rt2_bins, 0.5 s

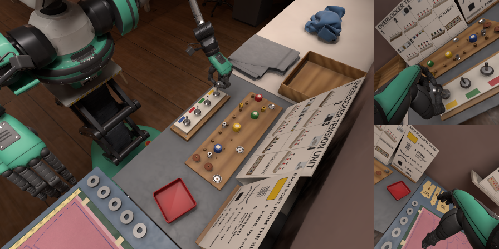R 451 -281 1122, 0 0 -100, 100 0 0, 96, tips 15 -12 123, 21 106 124, 4 106 125, -13 107 122, -28 104 102. L 459 332 890, 1 -7 -100, -100 1 -1, 13, tips 17 -26 107, 18 -65 109, 7 -44 67, -10 -41 60, -22 -40 54. Base. Camera 793 -237 1525, -39 43 -81, 76 65 -3

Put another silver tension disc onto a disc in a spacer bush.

0 128 128 128 128 128 128 0 128 128 128 128 128 128 128 128 128 128 128 128 128 128 128 129 129 122 128 128 128 229 128 128 128 128 128 128 128 128 128 128 128 128 128 128 128 128 128 128
